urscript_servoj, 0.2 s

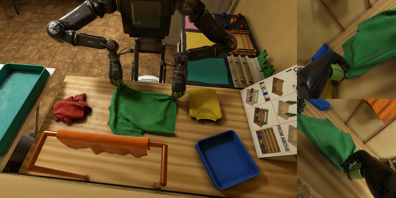R joints 70 53 -104 139 15 -75 88, 366 -129 72, 10 3 -99, 97 22 11, 0, tips 16 48 121, 22 59 125, 4 57 124, -12 55 122, -28 57 109. L joints 34 57 -61 132 14 -76 71, 412 197 57, 11 0 -99, -99 0 -11, 0, tips 17 -46 122, 22 -60 126, 4 -56 124, -12 -52 122, -27 -53 109. Torso joints 430. Base. Camera 907 92 812, -51 -5 -86, -10 100 0
servoj([1.2151, 0.9210, -1.8088, 2.4327, 0.2630, -1.3072, 1.5277]) # right
rq_move(255) # right
set_thumb([0.016, 0.048, 0.121]) # right
set_index([0.022, 0.059, 0.125]) # right
set_middle([0.004, 0.057, 0.124]) # right
set_ring([-0.012, 0.055, 0.122]) # right
set_little([-0.028, 0.057, 0.109]) # right
servoj([0.5899, 0.9876, -1.0731, 2.3006, 0.2526, -1.3329, 1.2339]) # left
rq_move(255) # left
set_thumb([0.017, -0.046, 0.122]) # left
set_index([0.022, -0.060, 0.126]) # left
set_middle([0.004, -0.056, 0.124]) # left
set_ring([-0.012, -0.052, 0.122]) # left
set_little([-0.027, -0.053, 0.109]) # left
set_torso([0.430])
set_base([0.000, 0.000, 0.0000])

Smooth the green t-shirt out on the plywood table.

servoj([1.1471, 0.9210, -1.8431, 2.4557, 0.2027, -1.3240, 1.5381]) # right
set_thumb([0.019, 0.066, 0.111]) # right
set_index([0.020, 0.043, 0.119]) # right
set_middle([0.004, 0.053, 0.122]) # right
set_little([-0.028, 0.056, 0.109]) # right
servoj([0.5471, 0.9985, -1.0882, 2.3265, 0.2247, -1.3407, 1.2555]) # left
set_thumb([0.019, -0.068, 0.111]) # left
set_index([0.020, -0.041, 0.119]) # left
set_middle([0.004, -0.050, 0.121]) # left
